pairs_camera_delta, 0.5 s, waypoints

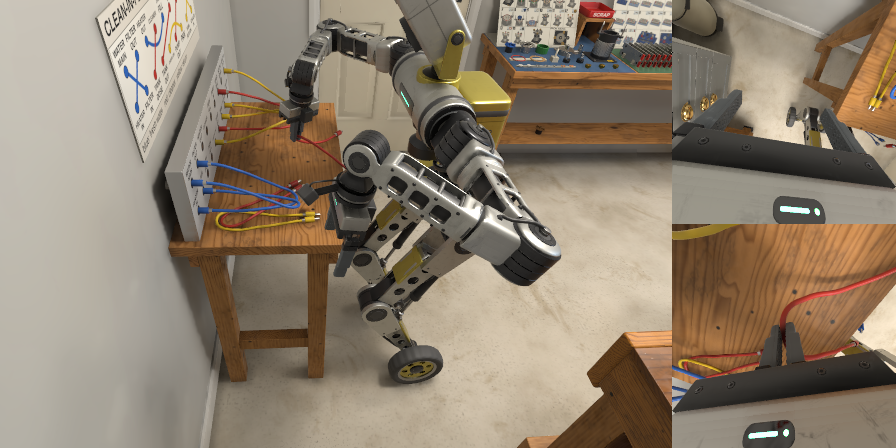R -123 -268 1297, -18 67 72, 74 -39 55, 7. L -1 42 797, -24 73 65, -15 -68 71, 110. Base. Camera 1590, 4 -73 -69

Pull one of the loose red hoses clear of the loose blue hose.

R: position x=+29 y=+21 z=+49 rotation rx=-1.1 ry=+5.7 rz=+0.5 grip=-7 | L: position x=+0 y=+0 z=+0
